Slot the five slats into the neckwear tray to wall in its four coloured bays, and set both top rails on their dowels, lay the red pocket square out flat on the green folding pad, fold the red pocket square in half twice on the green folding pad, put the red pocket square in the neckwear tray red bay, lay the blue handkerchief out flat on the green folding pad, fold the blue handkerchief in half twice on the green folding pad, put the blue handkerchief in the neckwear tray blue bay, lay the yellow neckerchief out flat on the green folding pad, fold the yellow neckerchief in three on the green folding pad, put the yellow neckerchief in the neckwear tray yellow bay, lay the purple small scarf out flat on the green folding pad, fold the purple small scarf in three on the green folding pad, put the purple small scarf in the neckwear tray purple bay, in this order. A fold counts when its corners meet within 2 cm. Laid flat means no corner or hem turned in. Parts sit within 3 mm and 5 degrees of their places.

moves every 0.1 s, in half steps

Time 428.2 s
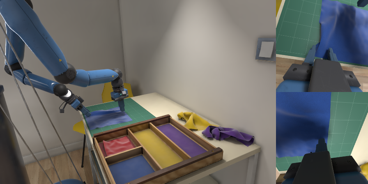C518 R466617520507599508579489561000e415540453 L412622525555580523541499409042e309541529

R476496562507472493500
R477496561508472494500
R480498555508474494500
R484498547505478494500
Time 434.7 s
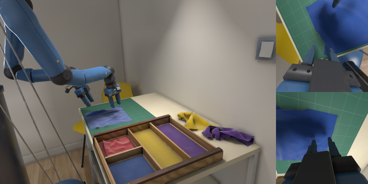C518 R456612528508599514571485569040e410541453 L415608535534593513481521404046e316544515

R500490462496510504500 L512498505502526513500
R500490462497508503500 L513498504502528513500
R498492463497508503500 L513500501502528513500
R498494463496510504500 L514498502501528511500
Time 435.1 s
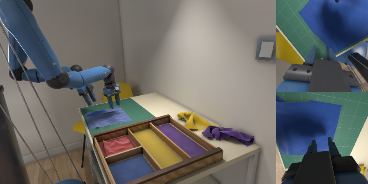C518 R456610520507599511575488565040e408544447 L417608536528596509461520410040e324546515

R497496462494510503500 L513498501501528511500
R497496462496510502500 L511500502501528511500
R495498461497510503500 L513500504501528511500
R495498461496512504500 L513498504502528513500
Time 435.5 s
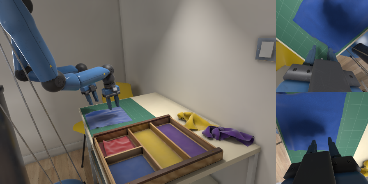C518 R455609511505600508581491558040e405545442 L420608536520598503439515422040e331548516

R495498461494512503500 L513498501502528513500
R497498462494512503500 L511498502499528513500
R495500463496512504500 L513498504499528513500
R495502463497512503500 L513498504501528511500
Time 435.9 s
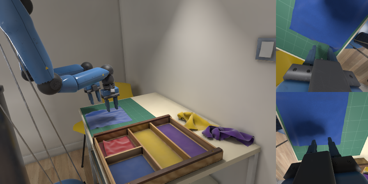C518 R454608502502600504586496550040e403547437 L423608537510599500422508438040e339549518

R495502461496512502500 L511498502501528511500
R494500462494512503500 L510498504501526511500
R494498468497510503500 L510498504502522510500
R496500475499508501500 L509500502502518507500
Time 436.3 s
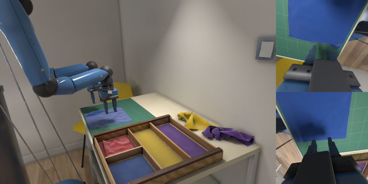C518 R453608494501600502590499543040e400548433 L426608537502600500411502454040e346549520

R496500483497506500500 L506498503500512506500
R498500490 L501498501500508503500
R498500496499500501500
hold
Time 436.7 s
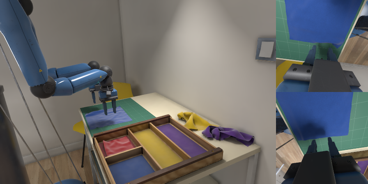C518 R453609492500600500591500540040e399548432 L426607538500600500408500460040e349549520

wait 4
L500500500
hold
hold
R500502500 L494502497501506501460
R500508500500502500500 L486506495501512501500
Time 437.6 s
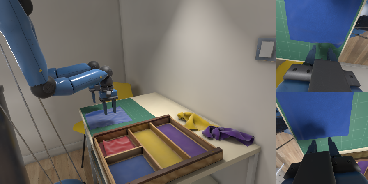C518 R453609492500600500591500540040e400548432 L426608538500600501408500462040e348549520

R500512500 L478508494500518500500
R499514501 L474510493500522500500
R499518501500502500500 L470512489499526501500
R499520501 L467514489500528500500
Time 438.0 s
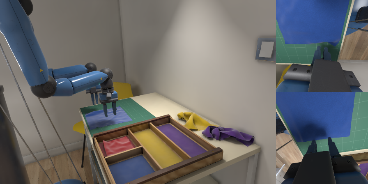C518 R453612492500600500592500539040e400548432 L421610536499600500403499478005e343549519

R499520501 L468514490500528500500
R499518501 L468512490500528500500
R497520500500502500500 L470514489500528500500
R499520501 L470516489500528500500
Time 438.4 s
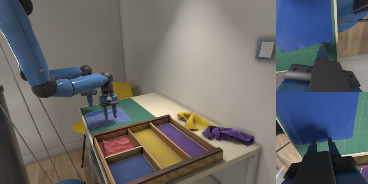C518 R452617492500600500592500538040e400548433 L414613534500600501400500499000e336548518

R500520500500502500500 L474522493500524500500
R499520501 L481528494499520499500
R499518501500502500500 L486532495500516500500
R499514501 L490532496500512500500
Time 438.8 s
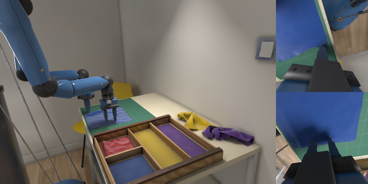C518 R452621493500600500593500537040e401548433 L409619532500600501401500515000e332548517

R500510500 L494526497500508500500
R501506501 L496518499500504500500
L499508499500502500500
hold
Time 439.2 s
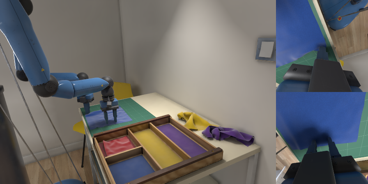C518 R452623493500600500593500537040e401548434 L408623532500600500402500520000e331548517

hold
R499500499
R499502499 L500502500
R500504500
R500504500 L500504500
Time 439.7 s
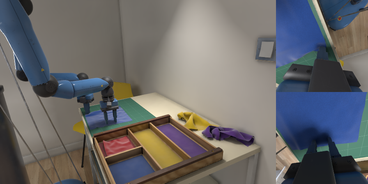C518 R452623493500600500593500537040e401548434 L408624532500600500402500520000e331548517

R500504500 L501504501
R500504500 L500504500
R500504500 L500504500
R500504500 L500504500
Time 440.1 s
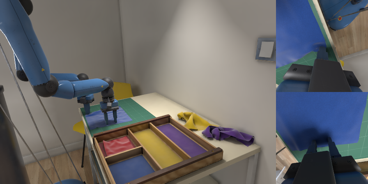C518 R452624493500600500593500537040e401548434 L408625532500600501402500520000e332548517

R500504500 L499504499
hold
R500504500
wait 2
L497504500500496500500
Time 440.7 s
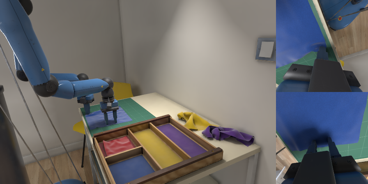C518 R452624493500600500593500537040e401547434 L408625532500600501402500520000e332548517

L496504502500488500500
L494504500499482501500
L493504502499478501500
L493504502500478500500
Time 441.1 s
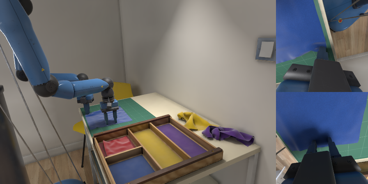C518 R452624493500600500593500537040e401548434 L408625532500600500400500510000e331548517

L493504502501480501500
L493504502500480503500
L493504502499480501500
L492504503500478500500
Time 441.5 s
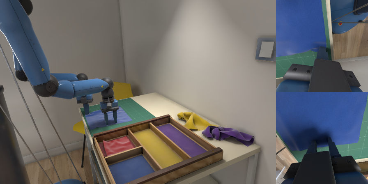C518 R452624493500600500593500537040e401548434 L407625532500600500400500492000e331548517

L492504503500478500500
L493504502501480501500
L493504502501480501500
L492504500499480501500
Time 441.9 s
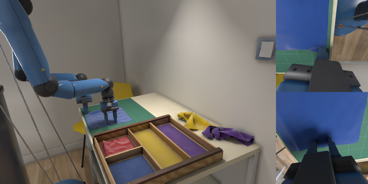C518 R452624493500600500593500537040e401548434 L406625532500600501402500478000e330548516

L492504500499478501500
L493504502500478500500
L493504502501480501500
L493504502500484503500
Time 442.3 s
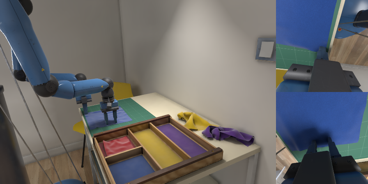C518 R452624493500600500593500537040e401548434 L405625533500600500408500461000e329547516

hold
hold
hold
R500502500 L497498500
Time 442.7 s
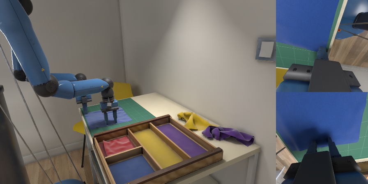C518 R452624493500600500593500537040e401548434 L404625533500600500409500458000e329547516

R500496500 L497492500500500500500
R500490500 L501482501
R500486500 L504476501500500500540
R499484499 L513474504
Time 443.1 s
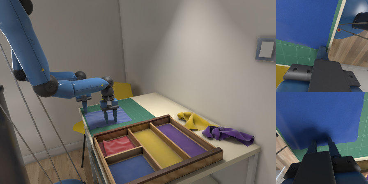C518 R452622493500600500593500537040e401548434 L405621533500600500409500458000e328547516

R499482499 L527472506500502500500
R500484500 L544474511500504500500
R500486500 L559480516500504500500
R500486500500502500500 L567488518500504500500
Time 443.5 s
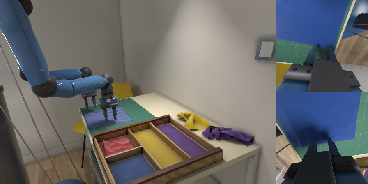C518 R452619493500600500593500537040e400548433 L416615536500600500408500461040e336549518

R500488500 L570494518500504500500
R499490499 L563500514
R499490499 L554504512500502500500
L541504508
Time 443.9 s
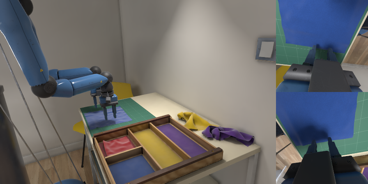C518 R452616493500600500593500536040e400548433 L429616539500600500407500463040e350549521

R500496500 L527502506
L514502502
R500498500
hold
hold
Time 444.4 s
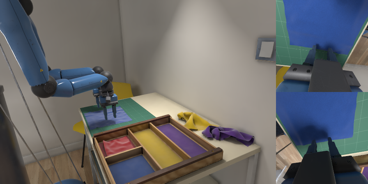C518 R452616493500600500593500536040e400548433 L432616539500600500407500463040e354549522

hold
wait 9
R500504500 L500504500
R500510500500498500500 L500510500
R499518499 L500516500
